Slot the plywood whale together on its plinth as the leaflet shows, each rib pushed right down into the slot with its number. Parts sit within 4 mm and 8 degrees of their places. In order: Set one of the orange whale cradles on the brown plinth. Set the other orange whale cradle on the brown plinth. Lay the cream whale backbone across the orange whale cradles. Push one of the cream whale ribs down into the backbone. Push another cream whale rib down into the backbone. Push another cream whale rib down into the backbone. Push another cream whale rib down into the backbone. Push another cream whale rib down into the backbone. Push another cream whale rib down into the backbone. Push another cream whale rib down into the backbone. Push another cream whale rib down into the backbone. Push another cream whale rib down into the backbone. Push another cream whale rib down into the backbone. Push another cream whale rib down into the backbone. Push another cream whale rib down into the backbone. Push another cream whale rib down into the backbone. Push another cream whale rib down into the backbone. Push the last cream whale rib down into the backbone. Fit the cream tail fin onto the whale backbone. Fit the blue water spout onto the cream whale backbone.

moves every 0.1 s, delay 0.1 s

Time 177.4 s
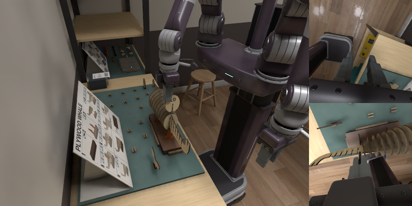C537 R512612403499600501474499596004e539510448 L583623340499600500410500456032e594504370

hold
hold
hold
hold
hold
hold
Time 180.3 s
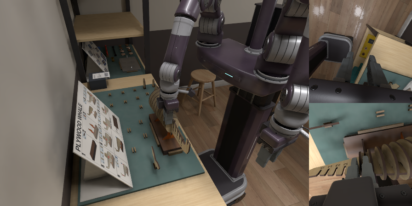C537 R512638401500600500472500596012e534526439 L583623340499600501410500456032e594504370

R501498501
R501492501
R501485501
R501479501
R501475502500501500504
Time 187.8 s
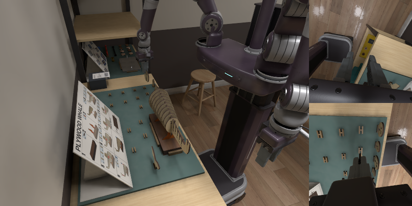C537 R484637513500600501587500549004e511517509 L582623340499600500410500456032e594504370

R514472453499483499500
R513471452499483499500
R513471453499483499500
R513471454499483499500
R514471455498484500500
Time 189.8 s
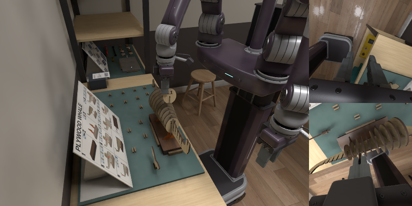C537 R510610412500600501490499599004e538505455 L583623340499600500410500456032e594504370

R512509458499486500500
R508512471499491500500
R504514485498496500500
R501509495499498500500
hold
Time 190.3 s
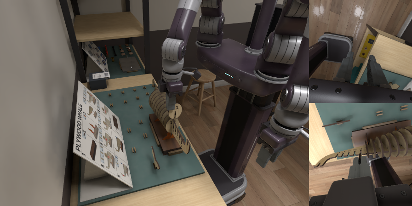C537 R514617396500600500473500596004e539514443 L583623340499600501410500456032e594504370

hold
hold
hold
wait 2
R500499503
hold
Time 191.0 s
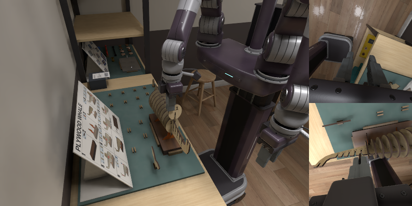C537 R514617396500600500473500596004e539515443 L583623340499600501410500456032e594504370

hold
hold
R501507500500500500509
R502515500
R502518500499500500500
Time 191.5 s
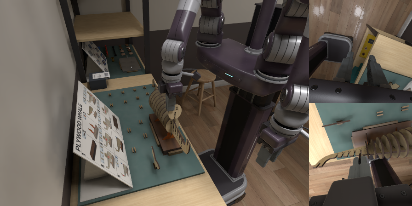C537 R514618396500600500473500596004e539516443 L583623340499600501410500456032e594504370

R501518500499500500509
R500521501
R500526502
R500528502
R500527501
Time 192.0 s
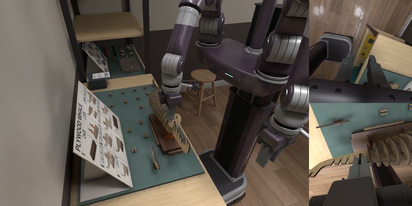C537 R514630396500600500473500596005e537523439 L583623340499600500410499456032e594504370

R501522501
R501515502
R500507502
hold
R501500502
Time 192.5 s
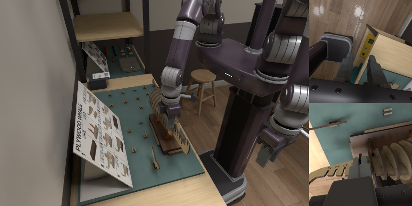C537 R514640395500600500473500596005e535530436 L583623340499600501410500456032e594504370

hold
hold
R500500501500500500514
R500500501500500500507
R501500502
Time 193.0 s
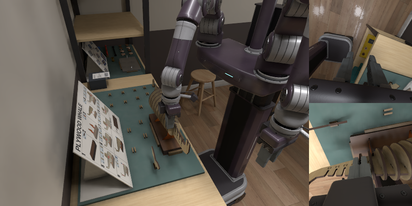C537 R514640395500600500473500596005e535530436 L583623340499600501410500456032e594504370

hold
R501498502
R500492501
R500485501
R501478501
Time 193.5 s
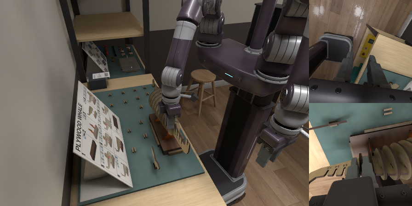C537 R514639396500600500473500596012e536529436 L583623340499600501410500456032e594504370

R501474502500501500504
R501475507500505500500
R499478515500510500500
R498485530500514500500
R496492543500517500500
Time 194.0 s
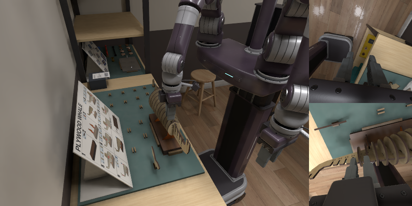C537 R514627398500600499480500598016e537520441 L583623340499600501410500456032e594504370

R495495550501519500500
R494495554501520499503
R494495555500520499500
R495496555500520500505
R495496556501520500500
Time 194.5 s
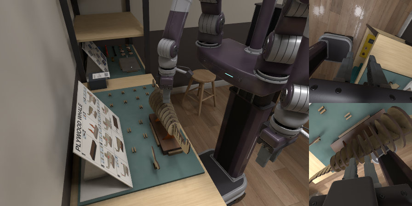C537 R511624423500600499514501599019e535509455 L583623340499600501410500456032e594504370

R494496557501519500500
R494497557501520500500
R495499555501520500503
R496501548501517500500
R497505542501515500500
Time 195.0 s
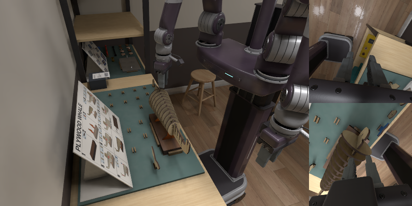C537 R508623452500600498548501588024e533503471 L583623340499600501410500456032e594504370

R497508537501514500500
R497512535501513500503
R496519540501515500500
R495524545501518500500
R495527548501520501500
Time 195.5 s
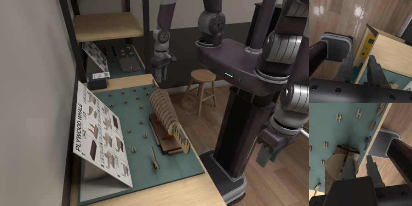C537 R506628472501600499570501572027e527505481 L583623340499600501410499456032e594504370

R497529549501520501504
R498530549501520500500
R497530548501519500500
R497528543501518501500
R499526536501516501500
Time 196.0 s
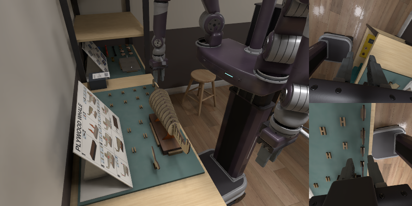C537 R504643497501600499591500542031e516518497 L582623340499600501410500456032e594504370

R500525524500510501500e494524519 Le500499500
R501521511500504501504
R502513503
R501504501501500501497
hold
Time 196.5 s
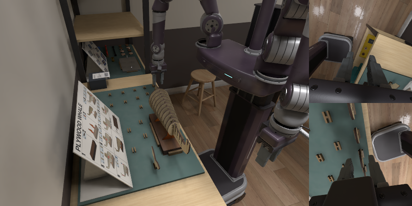C537 R503655507500600499596500527035e514529506 L582623340499600500410499456032e594504370

hold
hold
hold
R501509501500500500494
R500518502500500500490
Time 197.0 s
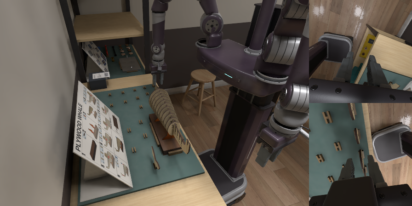C537 R503655507500600500596500527032e513529506 L582623340499600500410500456032e594504370

R499520502
R500517502
R501509501
hold
R500499500500499500500
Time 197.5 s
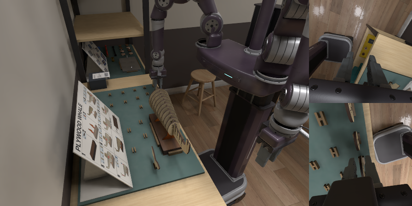C537 R503664508500600500596500527022e512537507 L582623340499600500410500456032e594504370

R501499501500499500478
R501500501500500500500
hold
hold
hold
hold
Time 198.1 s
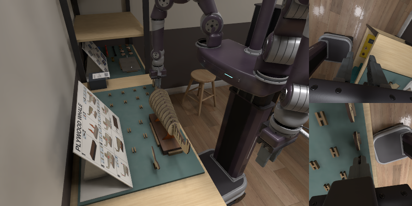C537 R503663508500600500596500528004e511537507 L582623340499600500410500456032e594504370

R500495500
R500489500
R500481500
R500476500
R501476500e500477500 Le500500501
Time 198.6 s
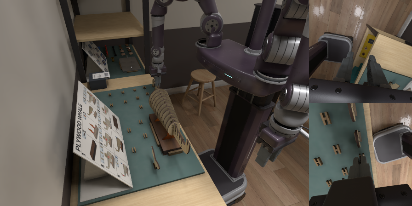C537 R502658508500600500596500528004e512533506 L582623340499600500410500456032e594504370

R502480500e498480500 Le500500502
R502488500e499490500
Re500498500
hold
hold
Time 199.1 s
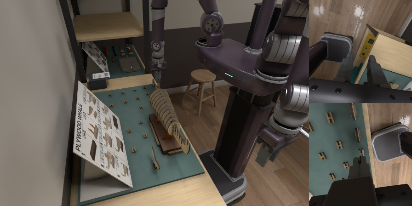C537 R503651508500600500596500528004e512525506 L582623340499600501410500456032e594504370

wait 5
R501494493500497500500
R502486485500493500500
R503477475500488500500
R504471467500485500500
R505467461500483500500
